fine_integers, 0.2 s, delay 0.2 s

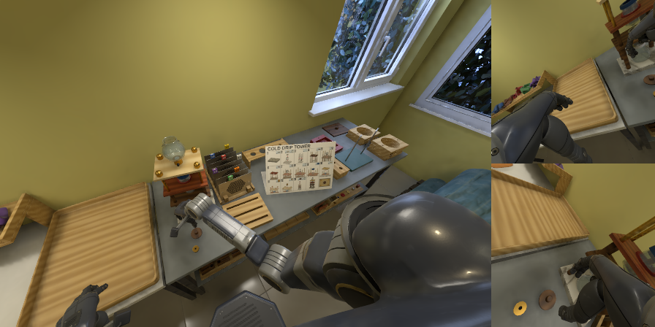R 508 54 162, 0 0 -100, 84 54 0, 64, tips 15 7 124, 24 86 126, 6 86 126, -10 40 66, -21 39 60. L 297 295 255, 12 3 -99, -95 -28 -13, 96, tips 15 12 123, 21 -106 124, 4 -106 125, -13 -107 122, -28 -104 102. Base. Head -26 46. Camera 105 -35 860, 63 -30 -72, -44 -90 0
50788,5410,16170,-15013,-27581,75,6425,1499,707,12435,2363,8625,12557,621,8640,12579,-1003,3989,6599,-2111,3948,5954,29651,29527,25498,-24340,18156,-1211,9600,1506,1206,12306,2110,-10568,12423,400,-10622,12529,-1253,-10686,12156,-2814,-10438,10221,0,0,0,-4501,7984

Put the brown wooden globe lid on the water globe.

50835,5450,8716,-15046,-27615,2,6446,1501,714,12436,2357,8645,12558,618,8693,12580,-1009,3980,6598,-2165,3947,5891,29646,29551,25497,-24341,18158,-1208,9600,1502,1199,12308,2111,-10567,12423,400,-10621,12530,-1256,-10690,12155,-2816,-10437,10222,-4,-9,-1,-4492,7983
